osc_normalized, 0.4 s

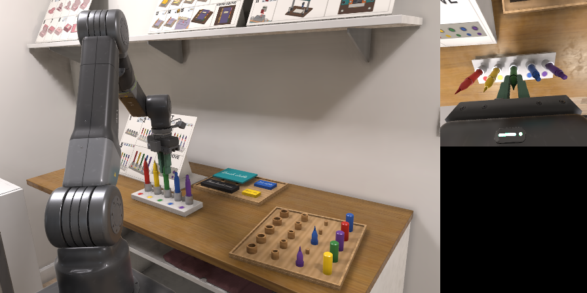R 523 287 123, 0 0 -100, 0 -100 0, 14. Base. Camera -268 -615 529, 74 61 -27, 63 -78 -4

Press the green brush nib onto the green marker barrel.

[0.000, 0.000, 0.027, 0.000, 0.000, 0.000, 0.99, 0.000, 0.000, 0.000]
